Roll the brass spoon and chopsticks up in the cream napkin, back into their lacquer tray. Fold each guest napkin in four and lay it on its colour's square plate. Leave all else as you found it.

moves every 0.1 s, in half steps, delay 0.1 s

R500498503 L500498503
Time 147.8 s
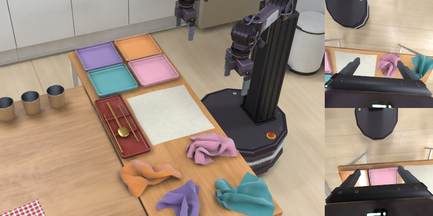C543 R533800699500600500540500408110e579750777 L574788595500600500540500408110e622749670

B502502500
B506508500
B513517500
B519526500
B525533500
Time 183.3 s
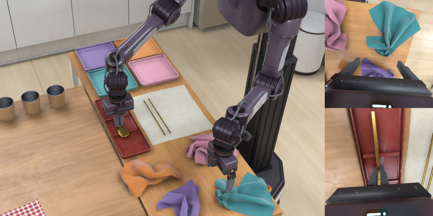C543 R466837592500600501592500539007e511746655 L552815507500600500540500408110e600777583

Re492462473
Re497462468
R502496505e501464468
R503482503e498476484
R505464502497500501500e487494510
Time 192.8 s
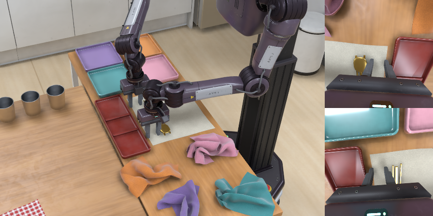C543 R481839624500600500593500538030e494739690 L499839580500600499407499462030e588775585

R505504502500500500491 L505506502500500500490
R507504503 L507506503
R507504503500500500496 L508504501500500500497
R507504503 L510504502
R509504504501500498496 L508504501500500500496
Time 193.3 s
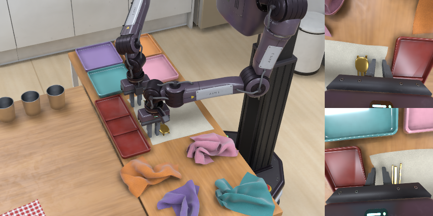C543 R482839624500600500593500538018e494739691 L499839581499600499407499462018e589775585

R508504506 L507506503
R508504506500500500495 L508504501500500500496
L510504502
R507504505501500498497 L508506501501500498497
R509504504 L510506502
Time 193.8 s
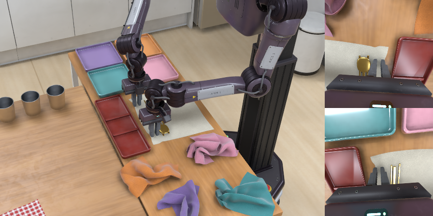C543 R483839625500600499593501538009e494739692 L500839581499600499407499462010e590776586

R509504504500500500495 L508504501500500500495
L508504501
R507506505 L508506501
hold
R505504504
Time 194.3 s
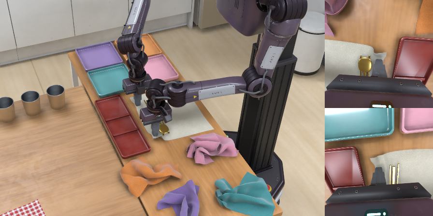C543 R484839625500600499593501538000e494740692 L501839582499600500407499462000e591776586

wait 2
R505502504 L506502501
R505498504503500499500 L506498501
R505494504 L506494501499500497500
R504488502 L504488500
R504484502 L504486502501500498500
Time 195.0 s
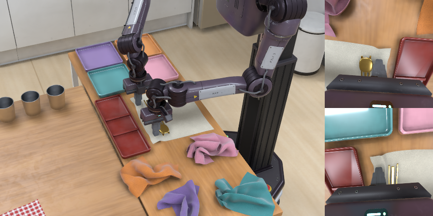C543 R484839625500600500593500538000e494739692 L502839582500600499407500462000e591776586

R504484502 L504488502
R504488502500498500500 L504490502
L502490501
R502496501 L502494501
hold
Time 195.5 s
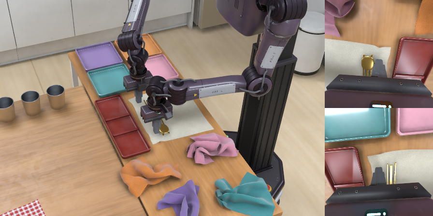C543 R485836626500600500592500538000e493738693 L502836582501600500407500462000e591776587

hold
hold
R500500504500500500540 L504500495500500500540
R497500507500500500540 L505500489500498500540
R496498509500500500540 L505498485500498500540
R494498513502500501540 L505496483500500500540
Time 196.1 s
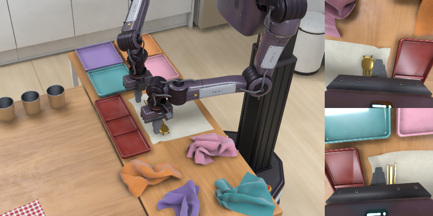C543 R484836626501600500592499539000e493738694 L502836581501600500408501462000e591776587

R492498514502500501535 L506498481500500500540
R492498514 L508498482500498500540
R492500514 L508498482
R494502515499498502500 L505500483499498502500
R495506511 L504506486
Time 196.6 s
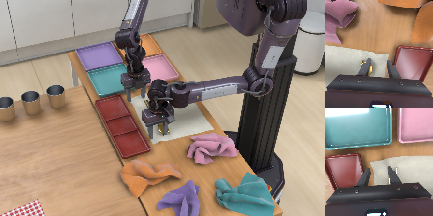C543 R482836630500600501592499538050e493737696 L504836576501600500408501461051e592776587

R497512507 L502512490
R498512504 L501512494
R501508503 L501508498
R502504501 L502504501
hold
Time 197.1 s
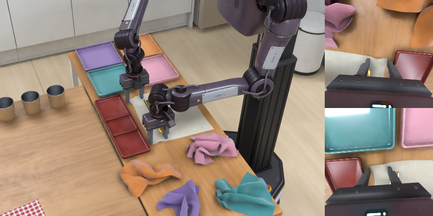C543 R480838632500600501592500539050e493738697 L504838573500600500408500460050e592776586

hold
hold
L503500499
R502502501 L503502499
R502504501 L502506501
R502504501 L502506501
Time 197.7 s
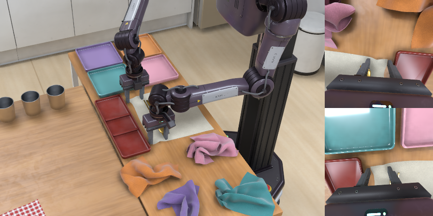C543 R480839632500600501592500539050e494738697 L504839573500600500408500460050e592776585

R504504502500500500496 L504504502500500500495
R504506502 L504506502
R505506502500500500490 L505506502500500500490
R507504503 L507506503
R505504502500500500497 L508506501500500500496
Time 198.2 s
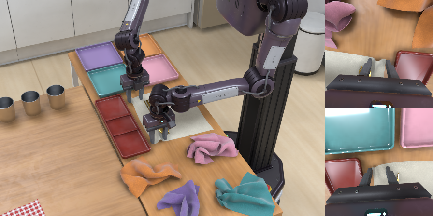C543 R481839632500600501592500539040e494739697 L504839574500600499408500460040e592776585

R507504503
R507506503500500500496 L507506503500500500496
R507504503 L509506504
R507504503500500500496 L508504501500500500496
R507504503 L508504501
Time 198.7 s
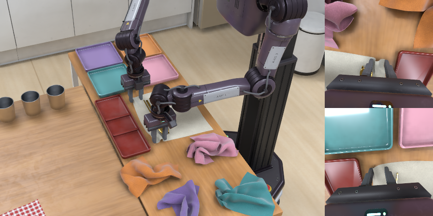C543 R482839632500600501592499539029e494739697 L505839574500600499408500460028e593776585

R507504503500500500496 L507506503500500500496
hold
R507504503500500500495 L508504501501500498496
L508504501
R507504503500500500496 L507506503500500500495
